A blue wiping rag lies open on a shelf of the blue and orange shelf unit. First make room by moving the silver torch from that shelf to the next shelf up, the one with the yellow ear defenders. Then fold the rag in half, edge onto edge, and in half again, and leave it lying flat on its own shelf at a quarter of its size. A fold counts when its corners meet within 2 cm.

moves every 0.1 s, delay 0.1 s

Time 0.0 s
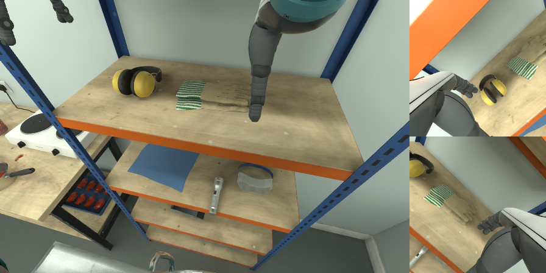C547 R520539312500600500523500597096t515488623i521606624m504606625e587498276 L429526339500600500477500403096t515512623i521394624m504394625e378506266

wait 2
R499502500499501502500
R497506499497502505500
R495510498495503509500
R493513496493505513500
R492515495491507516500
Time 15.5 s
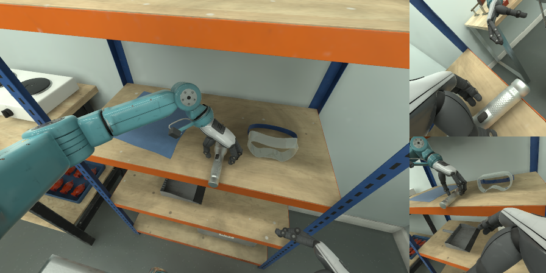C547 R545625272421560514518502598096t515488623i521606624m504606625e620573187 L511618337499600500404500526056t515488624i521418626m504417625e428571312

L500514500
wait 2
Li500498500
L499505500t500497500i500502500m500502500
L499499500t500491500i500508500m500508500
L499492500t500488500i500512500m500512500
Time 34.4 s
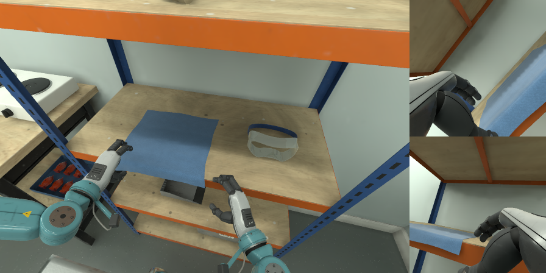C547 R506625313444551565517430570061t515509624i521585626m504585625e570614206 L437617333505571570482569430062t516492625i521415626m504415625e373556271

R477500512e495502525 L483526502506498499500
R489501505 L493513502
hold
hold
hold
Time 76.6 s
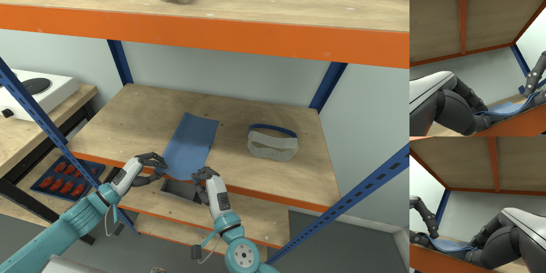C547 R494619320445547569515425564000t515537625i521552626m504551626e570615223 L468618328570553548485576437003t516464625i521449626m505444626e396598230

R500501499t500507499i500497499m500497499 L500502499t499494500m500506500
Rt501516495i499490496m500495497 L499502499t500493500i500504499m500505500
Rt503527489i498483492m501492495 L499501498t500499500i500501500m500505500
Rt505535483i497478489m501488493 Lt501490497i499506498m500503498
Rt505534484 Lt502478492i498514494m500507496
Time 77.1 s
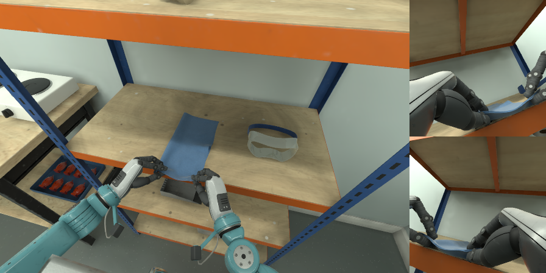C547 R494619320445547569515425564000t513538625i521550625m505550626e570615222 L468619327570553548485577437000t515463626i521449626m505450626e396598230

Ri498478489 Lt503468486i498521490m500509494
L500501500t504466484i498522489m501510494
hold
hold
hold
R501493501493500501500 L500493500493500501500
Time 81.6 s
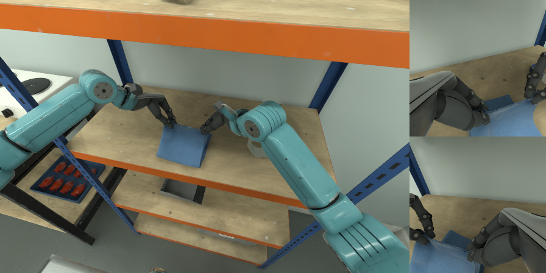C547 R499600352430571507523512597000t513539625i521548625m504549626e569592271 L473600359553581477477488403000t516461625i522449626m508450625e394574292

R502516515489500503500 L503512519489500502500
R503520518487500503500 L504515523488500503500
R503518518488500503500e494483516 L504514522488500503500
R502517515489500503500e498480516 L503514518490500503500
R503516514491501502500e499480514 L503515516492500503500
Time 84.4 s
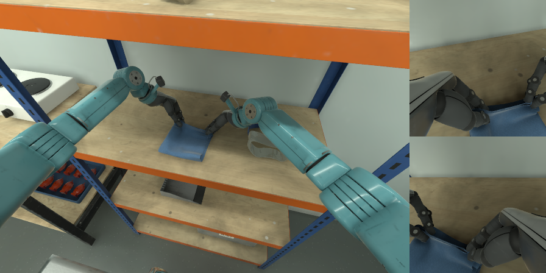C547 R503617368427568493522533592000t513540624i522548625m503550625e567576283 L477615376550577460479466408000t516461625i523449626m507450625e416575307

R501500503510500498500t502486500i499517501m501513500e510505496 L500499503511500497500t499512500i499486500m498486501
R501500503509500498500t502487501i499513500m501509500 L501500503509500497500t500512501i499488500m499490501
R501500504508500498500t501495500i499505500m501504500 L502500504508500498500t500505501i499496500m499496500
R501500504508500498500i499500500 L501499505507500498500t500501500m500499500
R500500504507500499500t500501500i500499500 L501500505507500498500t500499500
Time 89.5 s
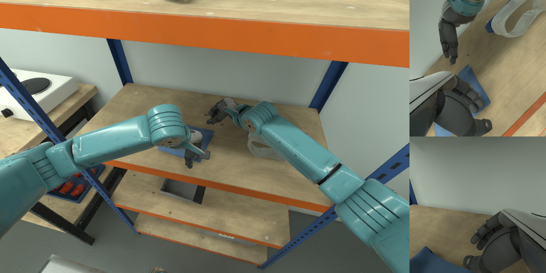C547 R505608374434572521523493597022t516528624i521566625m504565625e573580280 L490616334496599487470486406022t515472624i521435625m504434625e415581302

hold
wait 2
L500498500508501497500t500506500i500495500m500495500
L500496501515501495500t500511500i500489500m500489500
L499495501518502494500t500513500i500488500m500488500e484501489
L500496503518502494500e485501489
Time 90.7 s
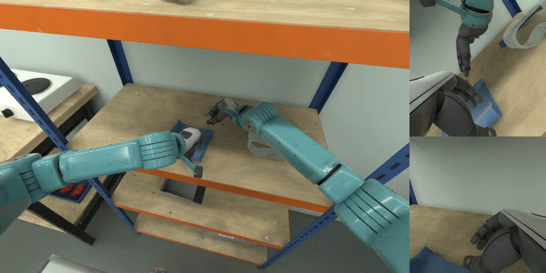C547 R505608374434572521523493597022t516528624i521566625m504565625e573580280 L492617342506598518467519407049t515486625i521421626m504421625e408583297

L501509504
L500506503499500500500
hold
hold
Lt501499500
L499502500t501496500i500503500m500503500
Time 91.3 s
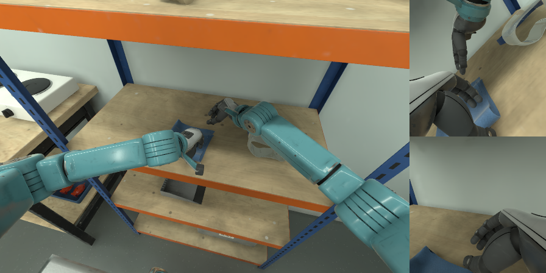C547 R505608375434572521523493597022t516528624i521566625m504565625e573580280 L492619344506598516467517407050t515486624i521421626m504421625e409583297

L499501499t500490500i500509500m500509500
L499499499501500500500t500487500i500512500m500512500
L499499499502500499500t500497500i500502500m500501500
L500499498503500499500t501488498i500508498m500504499
L500500498504500499500t502478494i500515496m500508498
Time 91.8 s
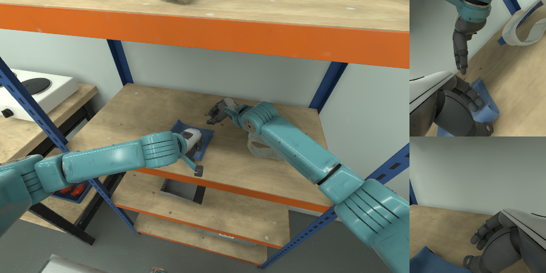C547 R505608374434572521523493597022t516528624i521566625m504565625e573580280 L492619343507598518467519407032t515477624i521430626m504429625e408583296

L499500498504500499500t500498500i500502500m500504500
L499500498504500498500t500501501i500500501m500501500
L500500498504500498500t500497500i500502500m500502500
L500500499503500499500t500505502i500497501m500499501
Lt499506501
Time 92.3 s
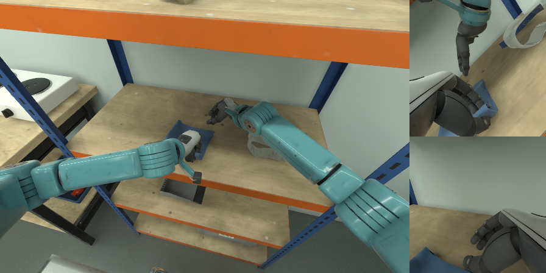C547 R505608374434572521523493597022t516528624i521566625m504565625e573580280 L492619342509596525468527409012t516465623i521439624m504436625e407585294

hold
Lt500503500m500499500
hold
hold
L499500498
L499500497
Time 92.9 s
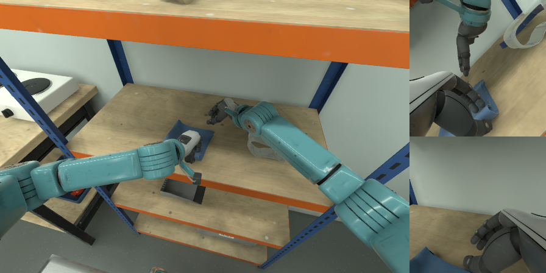C547 R505608374434572521523493597022t516528624i521566625m504565625e573580280 L491619342509596525468527409024t515472624i521434626m504434625e407585294

L499500496
L499501495
L498501495
L498500496
L498500496
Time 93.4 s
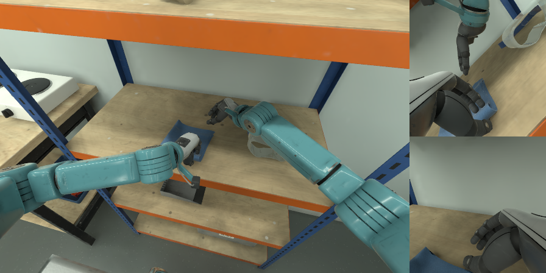C547 R505608374434572521523493597022t516528624i521566625m504565625e573580280 L491619340509596525468527409024t515472624i521434626m504433625e406585293

L499500496
hold
L500500499
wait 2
L501499502502500499500t500503500i500497500m500497500
L501498505504500499500
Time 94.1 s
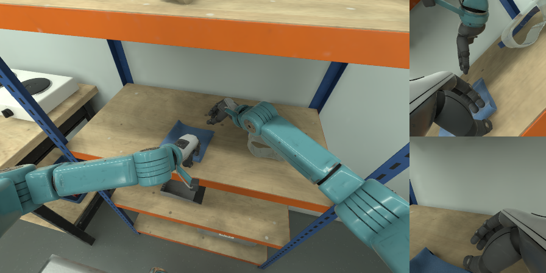C547 R505608374434572521523493597022t516528624i521566625m504565625e573580280 L490619339509596526468527409024t515472624i521434626m504433625e405586292

L502499507t500503500
L502500508499500500500i500499500
L502501508495500501500
L502501507493500502500
L502501506493500503500
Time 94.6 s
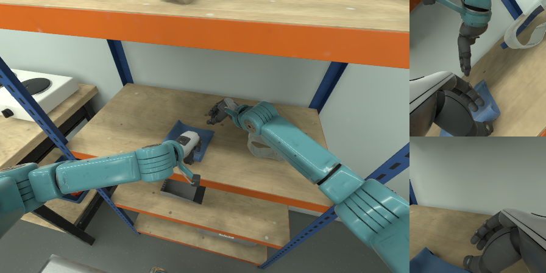C547 R505608374434572521523493597022t516528624i521566625m504565625e573580280 L491619342509596526468527409030t515476624i521431626m504431626e406585293

L501501504493500503500
hold
hold
hold
L499500498501500500500t500495500i500506500m500506500
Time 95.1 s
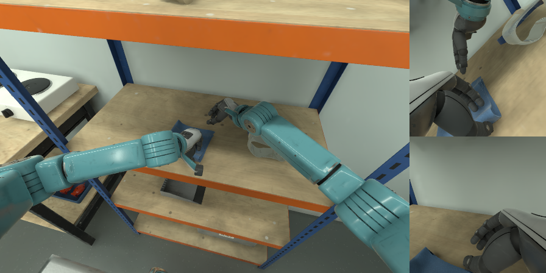C547 R505608374434572521523493597022t516528624i521566625m504565625e573580280 L491619344506598517467518407030t515476624i521431626m504431626e409584296

L499500497502500499500
L499500496503500499500i500506500m500506500
L499500496504500498500t500496500i500504500m500504500
L499501496505500498500t500496500
L498501496506500498500
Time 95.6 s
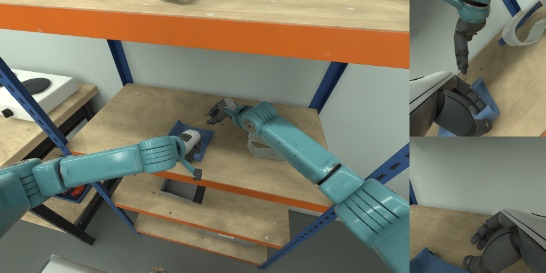C547 R505608374434572521523493597022t516528624i521566625m504565625e573580280 L491619342508597521468522408018t515470624i521438626m504438626e407585295

Lt500495499i500506499m500503499
L500500499502500499500t501489497i500510497m500506498
Lt501489496i499510497m500506498
L500500500t500495498i500504498m500503499
Lt500499500i500502500m500501500
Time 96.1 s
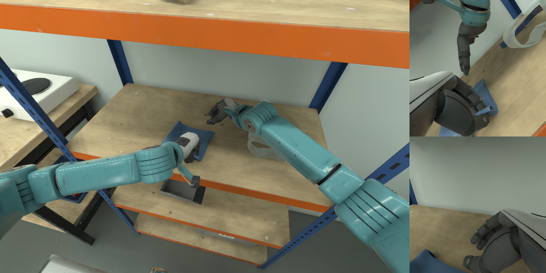C547 R505608374434572521523493597022t516528624i521566625m504565625e573580280 L491619341510596527468529410002t516462622i521445624m504443624e406586292

hold
Lt500500501
Lm500501500
L500500499501500500500t500501500i500501500
L499501497504500499500t500501500
L498501494506500498500i500500501
L498501493507500497500i500499500
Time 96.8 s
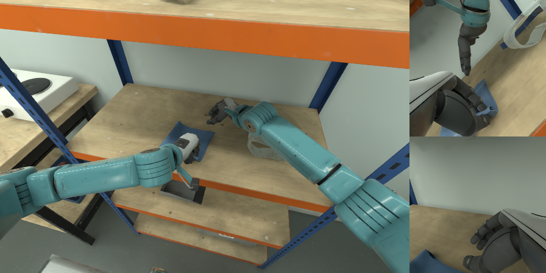C547 R505608374434572521523493597022t516528624i521566625m504565625e573580280 L490619340511594532469533411004t515464624i521446625m504444624e404587290

L498500493507500497500t500501501m500500501e494502492
L498501493507499498500e494502493
L498501495506500498500
L499501497i500501500m500501500
L500500499
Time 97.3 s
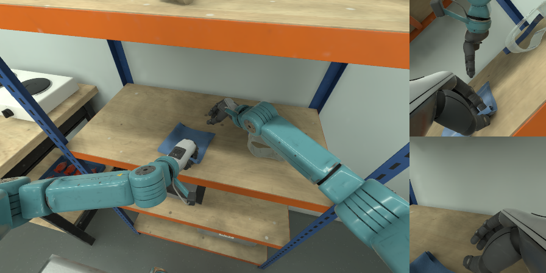C547 R505608375434572521523493597022t516528624i521566625m504565625e572580280 L490620338515590541470544415005t515464624i521445625m504444626e402588287

hold
hold
L500499499496500502500i500499500
L499498498492500503500t500503500i500496501m500496500
L499498498491500503500t500506500i500491501m500492500
L499498498493500503500t500507500i500490500m500491500
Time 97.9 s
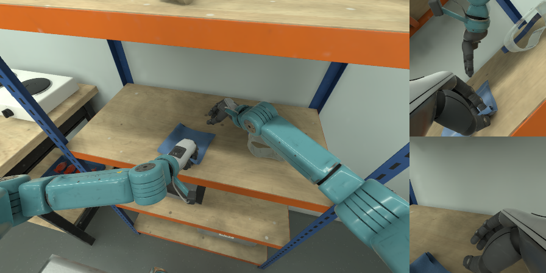C547 R505608374434572521523493597022t516528624i521566625m504565625e573580280 L489619337513592536469538413007t515466624i521444625m504444625e402587288

L500498497495500502500t500505500
L500498497496500501500m500497500
L500497498
L500494499500500500500
L500492498502500499500
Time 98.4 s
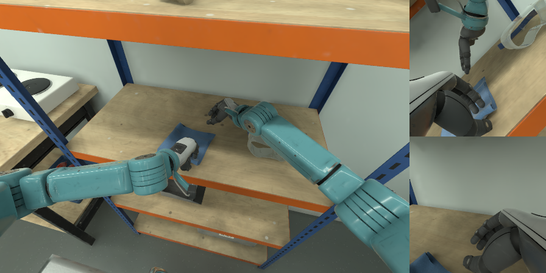C547 R505608374434572521523493597022t516528624i521566625m504565625e572580280 L489618336510596528468529410023t515472624i521434625m504435625e403586290

L499489497503500499500
L499485497
L499480497
L499477495
L498478494
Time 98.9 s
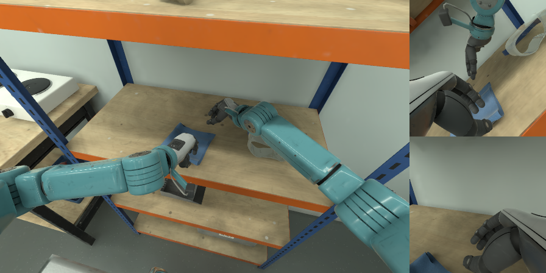C547 R505608374434572521523493597022t516528624i521566625m504565625e572580280 L489610334511595530468532411023t515472624i521434625m504435625e403584292

L499486496
hold
hold
hold
hold
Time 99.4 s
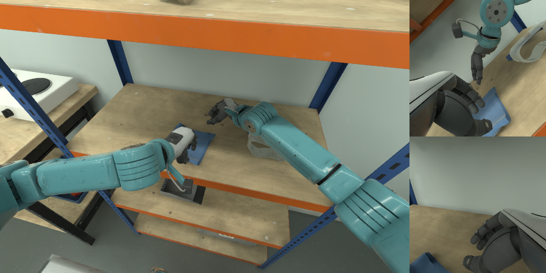C547 R505608374434572521523493597022t516528624i521566625m504565625e573580280 L488605333511595530468532411023t515472624i521434625m504435625e403583293

R502487491t499497500i500503500m500503500 L497495499495499502500t500502500i500498500m500497500
R505475482t499491500i500509500m500509500 L493490497489499504500t500508500i500492500m500492500e501487512
R507472474t500486500i500513500m500514500 L489488496487500505500t500513500i500487500m500487500e498483513
R507476469t500486500i500514500m500514500 L485489496487500505500t500515500i500486500m500486500
R506483461i500509500 L481490496487500505500t500510500
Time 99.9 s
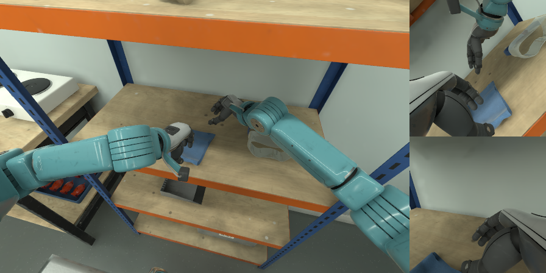C547 R507599366434572521523493597044t515518624i521576625m504577625e579580278 L485601331506598516468517407043t515482624i521424625m504424626e403579296

R507488455 L477490496488500504500
R508492451e525510478 L471493496489500503500
R507494450e524509478 L466496496491500503500
R506495450e522509478 L464497496492500503500
R507495450e520508477 L464498496492500503500
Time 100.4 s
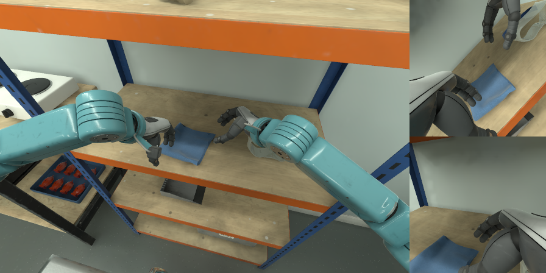C547 R511593342434572522523492597057t515511624i521583625m504583625e592586268 L470598328499600497467497406057t515489624i521418625m504417625e394570294

R507495450e518507477 L464497497492500503500
R507495450e517506477 L463497497493500503500
R507495450e516505478 L463498496493500503500
R506495453e514504479 L466498496493500503500
R504497470 L479498498495500502500
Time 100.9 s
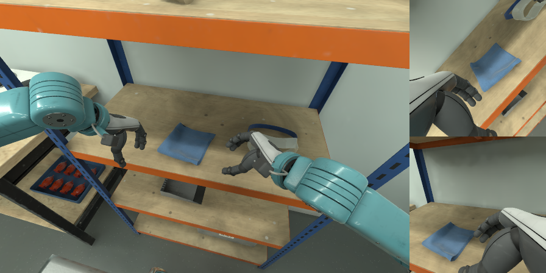C547 R515590316434572522523492597057t515511624i521583625m504583625e601590255 L450596325494598483467482407057t515489624i521418625m504417625e379557283

hold
R500501500 L499501501
hold
hold
hold
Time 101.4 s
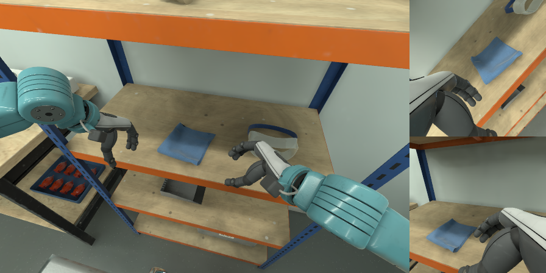C547 R516590311434572521523493597057t515511624i521583625m504583625e603591252 L447596325493598480468479408057t515489624i521418625m504417625e376553280

hold
hold
hold
hold
hold
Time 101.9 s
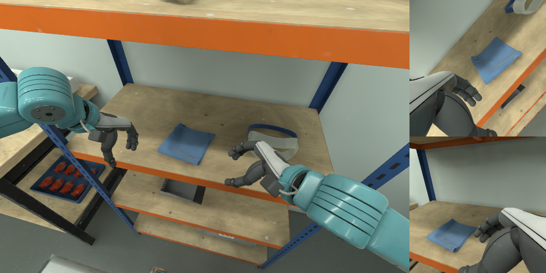C547 R516590311434572521523493597057t515511624i521583625m504583625e603591252 L447596325493598480468479408057t515489624i521418625m504417625e376553280

hold
hold
hold
hold
hold
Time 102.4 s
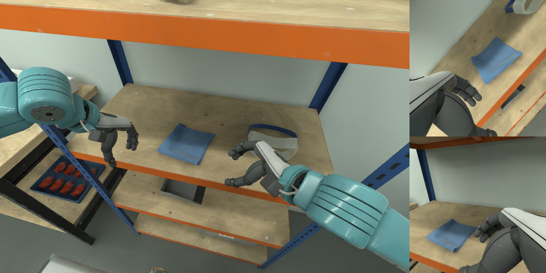C547 R516590311434572521523493597057t515511624i521583625m504583625e603591252 L447596325493598480468479408057t515489624i521418625m504417625e376553280

done
